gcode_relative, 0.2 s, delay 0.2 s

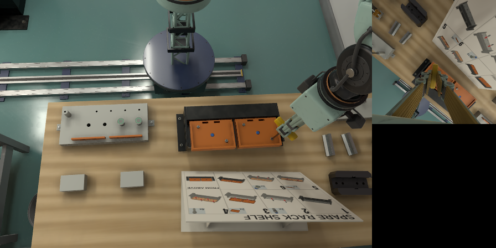R 776 244 195, 0 1 -100, 54 -84 0, 17. Base. Camera 977 -108 871, -32 8 -94, 7 100 6

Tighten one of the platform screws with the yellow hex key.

G91 G1 X-0.1 Y-0.3 Z-0.2 A0.2 B-0.1 C17.8 S0.0
